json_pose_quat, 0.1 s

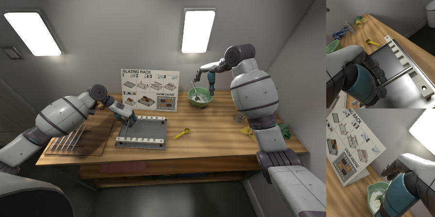R 741 -121 281, 0 0 -100, 82 57 0, 119, tips 21 -14 152, 30 130 154, 6 130 155. L 522 304 101, 0 0 -100, -11 99 0, 5, tips 22 -47 152, 33 -72 154, 9 -72 153. Base. Camera 110 14 726, 67 12 -73, 17 -99 0
{"right": {"position": [0.741, -0.121, 0.281], "rotation": [0.001, -0.462, -0.887, -0.001], "gripper": 0.119, "thumb": [0.021, -0.014, 0.152], "index": [0.030, 0.130, 0.154], "middle": [0.006, 0.130, 0.155]}, "left": {"position": [0.522, 0.304, 0.101], "rotation": [0.000, 0.054, -0.999, 0.000], "gripper": 0.005, "thumb": [0.022, -0.047, 0.152], "index": [0.033, -0.072, 0.154], "middle": [0.009, -0.072, 0.153]}, "base": [0.000, 0.000, 0.000]}

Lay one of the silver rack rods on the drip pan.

{"right": {"position": [0.740, -0.121, 0.281], "thumb": [0.021, -0.013, 0.152]}, "left": {"position": [0.523, 0.305, 0.097], "rotation": [-0.013, 0.054, -0.998, -0.002], "gripper": 0.000, "thumb": [0.024, -0.063, 0.145], "index": [0.032, -0.063, 0.151], "middle": [0.008, -0.064, 0.150]}}
